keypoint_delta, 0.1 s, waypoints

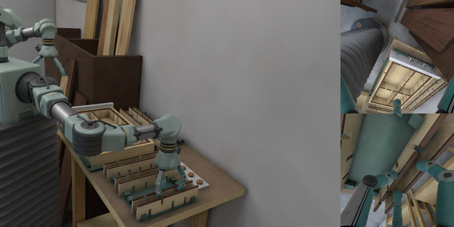R 55 651 909, 6 99 -9, 56 -10 -82, 55, tips 0 -8 147, 43 24 147, -42 25 147. L -616 450 1577, 0 100 0, 0 0 100, 142, tips 0 109 127, 95 -55 129, -95 -55 129. Base. Camera 715, 4 37 93, 99 -11 0

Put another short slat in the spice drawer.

R501506500496499506502500499t500500501i500500500m499501500 L500500500497500501502501501t500500500i501499499m499499499 B500500500
